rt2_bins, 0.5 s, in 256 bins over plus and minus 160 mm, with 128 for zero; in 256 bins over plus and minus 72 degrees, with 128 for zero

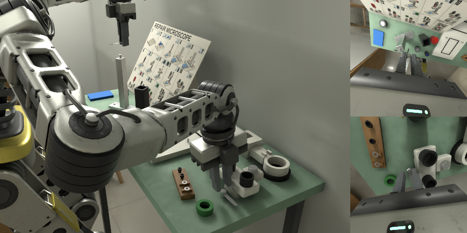R 395 -368 41, 13 1 -99, 99 9 13, 18. L 337 155 247, -1 1 -100, 11 -99 -1, 13. Base. Camera 78 -847 484, 36 82 -44, 92 -40 -1

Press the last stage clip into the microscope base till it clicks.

0 128 128 128 128 128 128 213 149 63 114 128 128 127 254 128 128 128
